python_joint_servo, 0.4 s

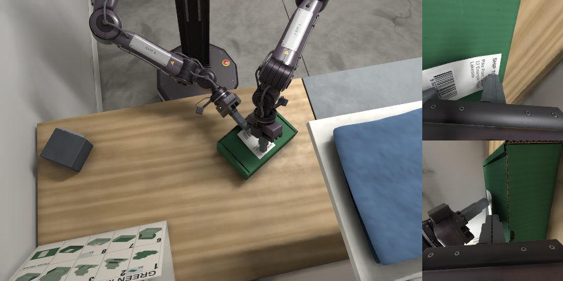R joints 68 12 -105 77 16 -28 -11, 640 160 92, 76 60 -26, -20 -16 -97, 0. L joints 86 30 -93 63 -60 -19 64, 718 212 91, 49 5 -87, 71 56 43, 0. Torso joints 751. Base. Camera 1017 12 1054, -33 3 -94, 6 100 1
right.servo_j([1.189, 0.218, -1.835, 1.340, 0.282, -0.492, -0.191])
right.gripper.move(0.000)
left.servo_j([1.508, 0.521, -1.625, 1.101, -1.056, -0.324, 1.116])
left.gripper.move(0.000)
torso.move(0.751)
base.move(0.000, 0.000, 0.000)

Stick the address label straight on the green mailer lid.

right.servo_j([1.189, 0.216, -1.833, 1.338, 0.278, -0.493, -0.190])
right.gripper.move(0.015)
left.servo_j([1.503, 0.517, -1.627, 1.093, -1.052, -0.320, 1.112])
